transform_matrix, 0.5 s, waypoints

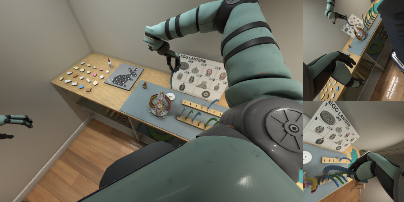R 426 -339 347, -43 3 -90, -17 -99 4, 1, tips 13 33 104, 18 47 105, 3 46 105. L 383 366 335, 0 -2 -100, -34 94 -2, 46, tips 12 -10 104, 18 -69 106, 3 -69 106. Base. Head -25 55. Camera 59 -30 710, 52 -24 -82, -42 -91 0
right matrix: 0.886 -0.165 -0.433 0.426 -0.168 -0.985 0.032 -0.339 -0.432 0.045 -0.901 0.347; gripper: 0.001; thumb: 0.013 0.033 0.104; index: 0.018 0.047 0.105; middle: 0.003 0.046 0.105
left matrix: -0.940 -0.342 0.003 0.383 -0.342 0.940 -0.016 0.366 0.002 -0.016 -1.000 0.335; gripper: 0.046; thumb: 0.012 -0.010 0.104; index: 0.018 -0.069 0.106; middle: 0.003 -0.069 0.106
base: 0.000 0.000 0.000
head: -0.438 0.959

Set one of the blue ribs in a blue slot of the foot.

right matrix: 0.901 -0.064 -0.429 0.489 -0.075 -0.997 -0.008 -0.266 -0.428 0.039 -0.903 0.299; gripper: 0.000; thumb: 0.012 0.036 0.104; index: 0.018 0.045 0.104; middle: 0.003 0.045 0.105
left matrix: -0.940 -0.342 0.003 0.383 -0.342 0.940 -0.018 0.367 0.003 -0.018 -1.000 0.334; thumb: 0.013 -0.010 0.104
base: 0.000 0.000 0.001
